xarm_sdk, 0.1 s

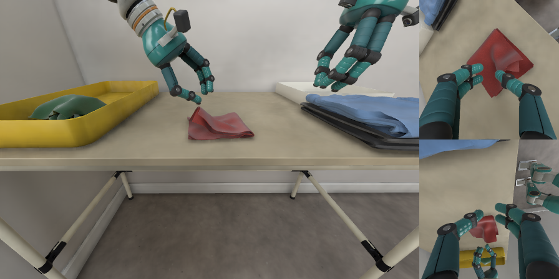R 488 -221 123, 0 26 -97, -100 8 2, 20, tips 0 -19 145, 12 18 147, -12 18 147. L 541 21 88, 9 -59 -81, -71 53 -46, 20, tips 0 19 145, 12 -18 146, -12 -18 147. Base. Head 0 29. Camera 187 0 158, 88 0 -48, 0 -100 0
right.set_servo_cartesian([488.0, -220.5, 122.5, 178.6, 15.0, -94.9])
right.set_gripper_position(134)
right.move_thumb(0.0, -18.7, 145.4)
right.move_index(11.5, 18.1, 146.7)
right.move_middle(-11.5, 18.3, 146.8)
left.set_servo_cartesian([541.1, 21.2, 88.2, -150.1, -21.6, -138.8])
left.set_gripper_position(138)
left.move_thumb(0.0, 19.2, 145.3)
left.move_index(11.5, -18.3, 146.4)
left.move_middle(-11.5, -18.4, 146.8)
base.move(0.0, 0.0, 0.0)
head.move(0.1, 28.6)

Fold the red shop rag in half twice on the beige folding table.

right.set_servo_cartesian([488.0, -220.6, 122.3, 178.6, 15.0, -94.9])
right.move_thumb(0.0, -18.8, 145.3)
right.move_index(11.5, 18.0, 146.7)
right.move_middle(-11.5, 19.1, 146.9)
left.set_servo_cartesian([540.0, 32.5, 99.0, -151.2, -18.9, -141.9])
left.move_thumb(0.0, 18.9, 145.3)
left.move_index(11.5, -19.0, 146.6)
left.move_middle(-11.5, -18.8, 146.5)
head.move(0.1, 28.7)
